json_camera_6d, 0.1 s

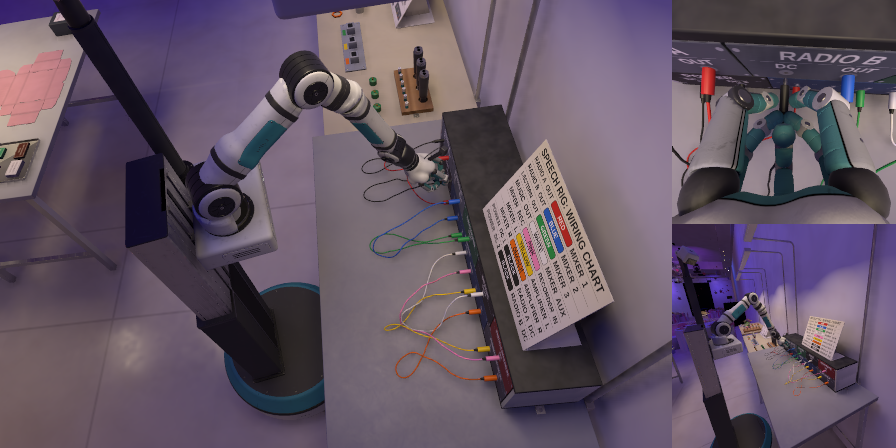R 329 -138 1515, 67 33 67, -53 84 11, 19, tips 0 -24 147, 23 -8 147, 5 5 142, 12 -17 93, -7 -4 143. Base. Camera 2225, -13 -53 -84
{"arm": {"position": [0.329, -0.138, 1.515], "rotation": [0.527, 0.422, -0.738, -0.525, 0.844, 0.107], "gripper": 0.019, "thumb": [0.000, -0.024, 0.147], "index": [0.023, -0.008, 0.147], "middle": [0.005, 0.005, 0.142], "ring": [0.012, -0.017, 0.093], "little": [-0.007, -0.004, 0.143]}, "base": [0.000, 0.000, 0.000]}

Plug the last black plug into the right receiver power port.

{"arm": {"position": [0.333, -0.138, 1.515], "rotation": [0.528, 0.422, -0.737, -0.525, 0.844, 0.108], "gripper": 0.015, "thumb": [0.000, -0.025, 0.147], "index": [0.023, -0.008, 0.147], "middle": [0.000, 0.002, 0.139], "ring": [0.012, -0.017, 0.093], "little": [-0.001, -0.001, 0.139]}, "base": [0.000, 0.000, 0.000]}
